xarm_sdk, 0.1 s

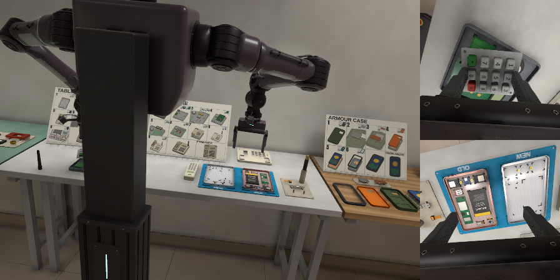R 441 -324 952, 0 0 -100, 0 100 0, 110. L 365 380 850, 0 0 -100, 87 49 0, 72. Base. Camera -749 -330 1400, 93 14 -34, 18 -98 9
right.set_servo_cartesian([440.7, -323.6, 952.2, -179.9, -0.2, 180.0])
right.set_gripper_position(850)
left.set_servo_cartesian([364.5, 380.4, 850.5, -180.0, -0.1, 119.5])
left.set_gripper_position(558)
base.move(0.0, 0.0, 0.0)

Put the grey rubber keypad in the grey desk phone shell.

right.set_servo_cartesian([440.9, -323.5, 953.0, -180.0, -0.2, 180.0])
left.set_servo_cartesian([362.3, 360.8, 850.1, -179.9, -0.1, 112.5])
left.set_gripper_position(521)
base.move(0.1, 0.0, 0.0)
